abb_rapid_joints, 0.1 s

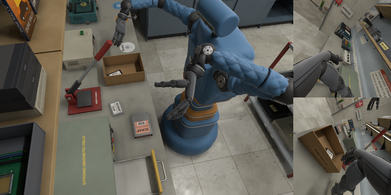R joints 93 64 -73 95 111 -56 -71, 597 -294 175, 53 4 -85, 4 100 8, 82, tips 16 -3 124, 28 96 125, 6 96 125, -17 96 121. L joints 18 131 26 118 -97 84 -2, 474 428 479, 95 5 -30, 17 -91 38, 96, tips 17 13 122, 29 -106 124, 6 -107 125, -18 -107 121. Torso joints 298. Camera 609 775 1032, -12 -55 -83, -98 19 1
T_ROB_R: MoveAbsJ [93.0,64.4,-72.9,95.3,111.5,-56.5,-71.5], vmax, fine, tool0;
T_ROB_R: g_MoveTo 82.1;
T_ROB_R: Set_thumb [16.2,-2.7,123.6];
T_ROB_R: Set_index [28.1,95.8,124.7];
T_ROB_R: Set_middle [5.6,96.0,124.7];
T_ROB_R: Set_ring [-17.0,95.6,121.2];
T_ROB_L: MoveAbsJ [17.6,131.5,26.5,118.3,-97.2,84.3,-2.3], vmax, fine, tool0;
T_ROB_L: g_MoveTo 96.0;
T_ROB_L: Set_thumb [16.8,12.6,122.0];
T_ROB_L: Set_index [29.1,-105.9,123.5];
T_ROB_L: Set_middle [5.6,-106.9,124.6];
T_ROB_L: Set_ring [-18.0,-107.0,121.0];
Set_torso [297.8];

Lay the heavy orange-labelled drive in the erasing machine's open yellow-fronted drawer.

T_ROB_R: MoveAbsJ [92.1,70.0,-72.1,96.6,111.7,-56.2,-71.3], vmax, fine, tool0;
T_ROB_R: g_MoveTo 82.2;
T_ROB_R: Set_index [27.6,95.4,124.7];
T_ROB_R: Set_middle [5.6,96.2,124.7];
T_ROB_R: Set_ring [-17.4,95.8,121.2];
T_ROB_L: MoveAbsJ [17.6,131.5,26.5,118.2,-97.2,84.3,-2.3], vmax, fine, tool0;
